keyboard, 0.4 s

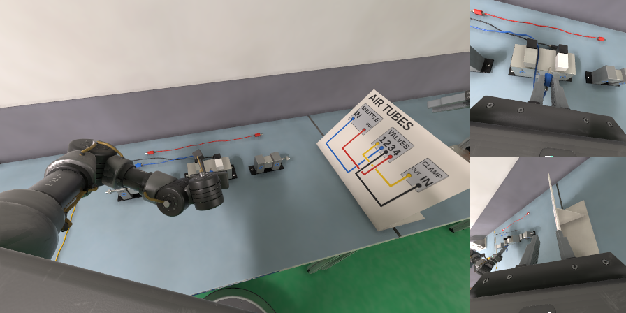R 581 341 481, -53 68 51, 84 50 21, 34. L -81 558 391, -6 70 71, 99 -3 12, 14. Base. Head 12 50. Camera 670, 0 76 65, 100 0 0

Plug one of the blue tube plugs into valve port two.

L> a11 f43 s13 k4 q4 x14
